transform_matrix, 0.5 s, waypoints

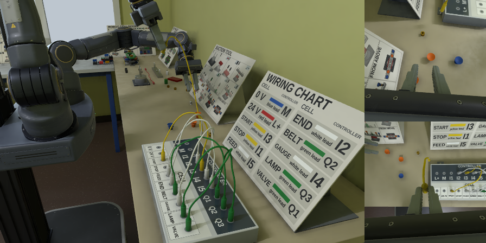R 416 -185 1142, 37 4 -93, 8 -100 -1, 11. L 588 49 924, 3 -64 -77, -100 -4 0, 26. Base. Camera 276 -983 1267, 23 88 -42, 97 -25 0
right matrix: 0.925 0.081 0.371 0.416 0.072 -0.997 0.039 -0.185 0.373 -0.010 -0.928 1.142; gripper: 0.011
left matrix: 0.031 -0.999 0.028 0.588 -0.765 -0.042 -0.643 0.049 0.644 -0.001 -0.765 0.924; gripper: 0.026
base: 0.000 0.000 0.000

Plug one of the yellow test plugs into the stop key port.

right matrix: 0.905 0.084 0.417 0.414 0.071 -0.996 0.046 -0.184 0.419 -0.012 -0.908 1.153; gripper: 0.000
left matrix: 0.031 -0.999 0.029 0.588 -0.765 -0.042 -0.643 0.049 0.644 -0.002 -0.765 0.923
